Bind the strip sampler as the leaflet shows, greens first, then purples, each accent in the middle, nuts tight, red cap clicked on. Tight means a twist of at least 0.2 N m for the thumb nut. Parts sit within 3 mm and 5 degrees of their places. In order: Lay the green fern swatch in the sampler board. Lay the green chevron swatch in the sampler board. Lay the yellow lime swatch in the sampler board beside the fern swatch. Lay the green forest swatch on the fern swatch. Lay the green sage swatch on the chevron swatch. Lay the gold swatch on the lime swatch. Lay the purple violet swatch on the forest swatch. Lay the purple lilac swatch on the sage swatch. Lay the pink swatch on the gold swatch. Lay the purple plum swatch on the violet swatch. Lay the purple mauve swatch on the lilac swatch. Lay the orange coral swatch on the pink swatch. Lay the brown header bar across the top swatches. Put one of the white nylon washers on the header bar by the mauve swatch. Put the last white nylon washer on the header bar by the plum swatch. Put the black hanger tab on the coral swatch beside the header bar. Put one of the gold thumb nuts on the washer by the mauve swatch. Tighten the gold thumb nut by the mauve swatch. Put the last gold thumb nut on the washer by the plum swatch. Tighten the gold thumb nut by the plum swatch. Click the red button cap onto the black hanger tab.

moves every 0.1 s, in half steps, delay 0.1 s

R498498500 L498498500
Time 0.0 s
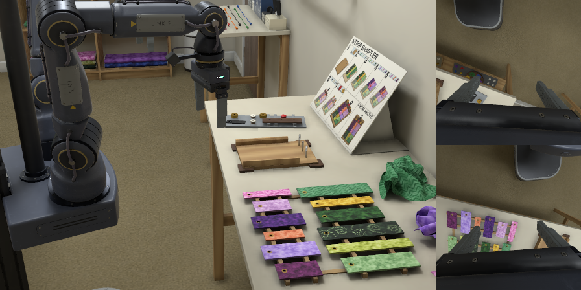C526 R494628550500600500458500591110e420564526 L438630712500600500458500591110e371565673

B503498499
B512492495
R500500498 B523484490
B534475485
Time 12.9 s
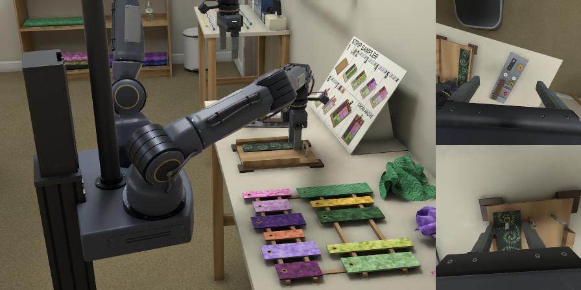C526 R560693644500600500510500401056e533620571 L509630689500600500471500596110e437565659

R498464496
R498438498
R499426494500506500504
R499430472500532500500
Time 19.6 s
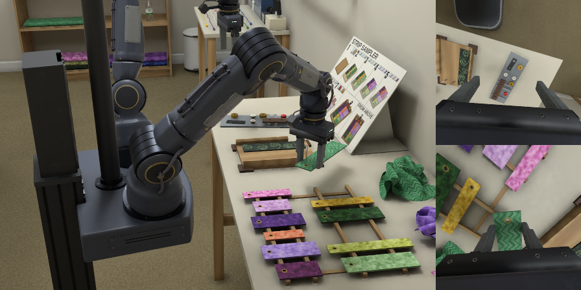C526 R561678586500600500414500552050e521585527 L509630689500600500471500596110e437565659

R499498554500406498500
R499498554500404500500
R499498552500406500500
R499498554502406500500
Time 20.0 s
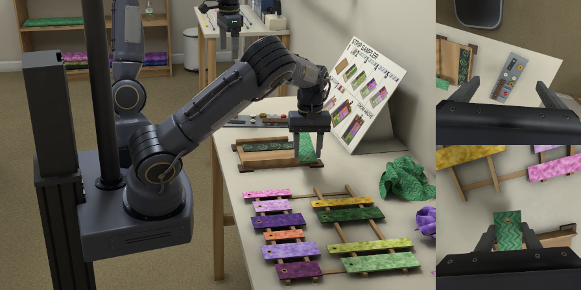C526 R561678598500600500403500478050e527591532 L509630689500600500471500596110e437565659

R498498557502404500500
R499498552500408500500
R499498552500408498500e525538532
R499496554500404498500
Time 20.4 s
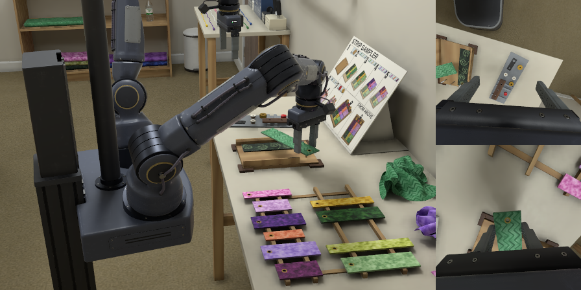C526 R561678610500600500437500422050e532598539 L509630689500600500471500596110e437565659

R499498552500408500500
R499498550502412500500
R498500544502422500500
R500502536502434498500
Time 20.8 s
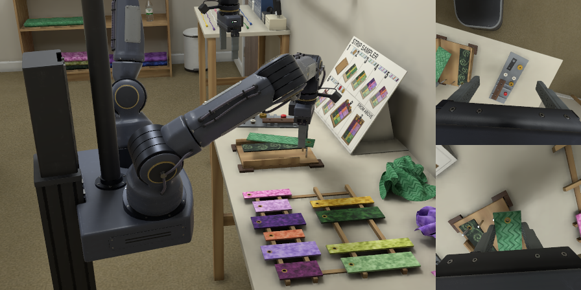C526 R562678619500600500486500401050e535604546 L509630689500600500471500596110e437565659

R499508528500450500500
R499516514500470500500
R498520504500488500500
R498514498
